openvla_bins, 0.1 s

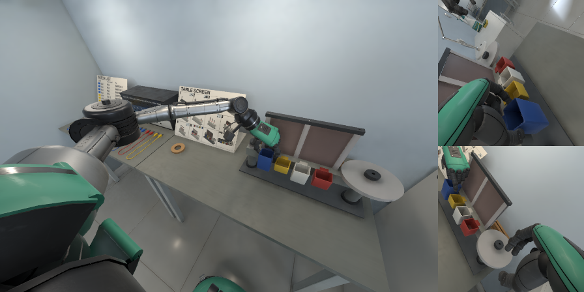R 453 76 266, 7 63 77, -5 -77 63, 35, tips 15 22 125, 24 72 126, 6 72 125, -10 40 66, -21 39 59. L 181 27 553, 23 58 78, -85 -27 46, 29, tips 15 -16 124, 15 -77 125, 6 -44 64, -10 -41 58, -21 -40 53. Base. Head 32 34. Camera 548, -8 -75 -65

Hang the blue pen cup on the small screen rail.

128 128 128 128 128 128 94 128 128 128 128 128 128 128 128 128 128 128 128 128 128 128 128 129 130 128 127 127 39 128 128 128 128 128 128 128 128 128 128 128 128 128 128 128 128 128 128 128 128
